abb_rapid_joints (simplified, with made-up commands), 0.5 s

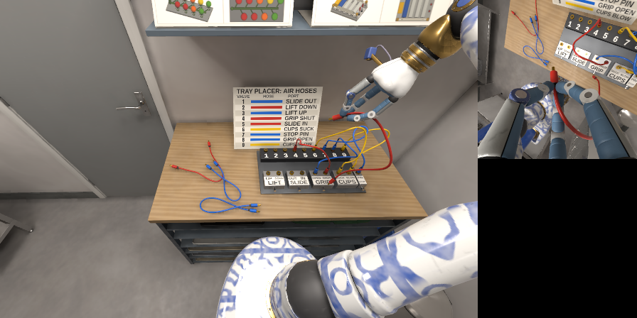R joints 83 38 89 72 -13 101 99, 442 -147 419, 7 43 -90, -14 -89 -43, 6, tips 0 -15 149, 9 1 147, -6 6 147. Torso joints 595. Base. Head 0 50. Camera 17 151 735, 64 0 -77, 0 -100 0
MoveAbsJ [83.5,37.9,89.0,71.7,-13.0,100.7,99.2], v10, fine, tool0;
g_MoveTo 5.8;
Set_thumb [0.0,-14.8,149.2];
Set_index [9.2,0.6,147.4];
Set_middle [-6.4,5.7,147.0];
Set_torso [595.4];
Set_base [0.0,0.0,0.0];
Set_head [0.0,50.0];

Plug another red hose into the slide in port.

g_MoveTo 0.0;
Set_thumb [0.0,-10.2,147.4];
Set_index [3.5,-5.1,143.4];
Set_middle [-6.5,4.4,146.9];
Set_base [0.0,0.1,0.0];
